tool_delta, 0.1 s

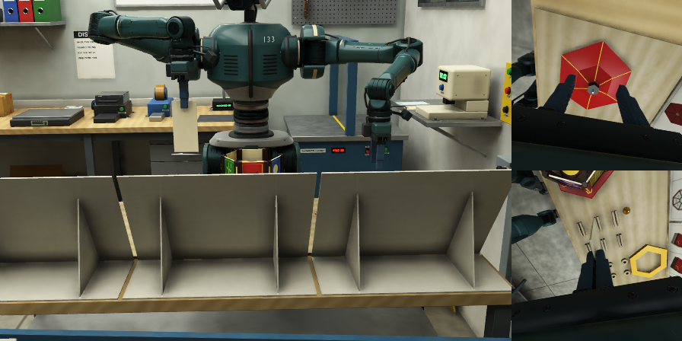R -204 254 1574, 0 100 -1, -5 -1 -100, 2. L 344 426 1558, 0 100 0, 1 0 -100, 62. Base. Camera 597, 0 28 96, 100 1 0

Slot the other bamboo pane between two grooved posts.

R545491479500500519498 L500500500 B500500500
